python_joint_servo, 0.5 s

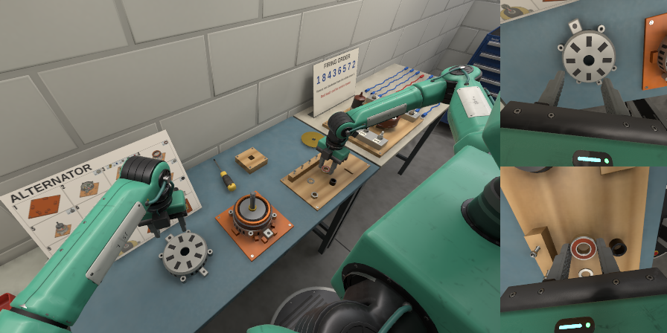R joints 102 57 -118 123 -95 71 -29, 465 -265 33, 0 0 -100, -100 -8 0, 39. L joints 99 70 -96 119 -86 91 30, 485 355 148, -1 1 -100, -33 -94 0, 56. Torso joints 636. Base. Camera 112 369 700, 57 -41 -71, -58 -82 1
right.servo_j([1.773, 0.995, -2.066, 2.155, -1.660, 1.235, -0.499])
right.gripper.move(0.039)
left.servo_j([1.736, 1.222, -1.678, 2.078, -1.501, 1.592, 0.519])
left.gripper.move(0.056)
torso.move(0.636)
base.move(0.000, 0.000, 0.000)

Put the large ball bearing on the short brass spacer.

right.servo_j([1.967, 0.939, -1.943, 2.180, -1.412, 1.404, -0.471])
right.gripper.move(0.000)
left.servo_j([1.736, 1.222, -1.678, 2.077, -1.502, 1.591, 0.518])
